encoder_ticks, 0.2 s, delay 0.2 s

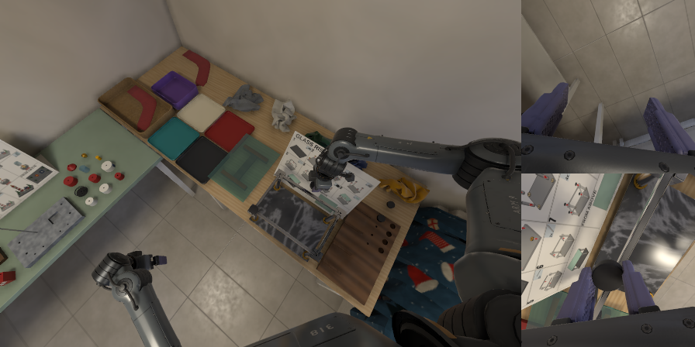R joints 65 56 -96 102 -66 -19 62, 401 -309 266, 0 0 -100, -95 32 0, 36. L joints -14 -5 23 108 19 -93 -42, 304 395 204, 0 0 -100, 0 100 0, 94. Torso joints 678. Base. Head -17 68. Camera 215 -17 1027, 36 -11 -92, -30 -96 0
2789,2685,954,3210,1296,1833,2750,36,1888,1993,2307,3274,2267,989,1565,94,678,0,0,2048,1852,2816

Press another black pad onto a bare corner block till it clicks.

2830,2469,954,3006,1261,1877,2693,26,1889,1991,2309,3271,2267,992,1563,94,680,0,0,2048,1852,2816
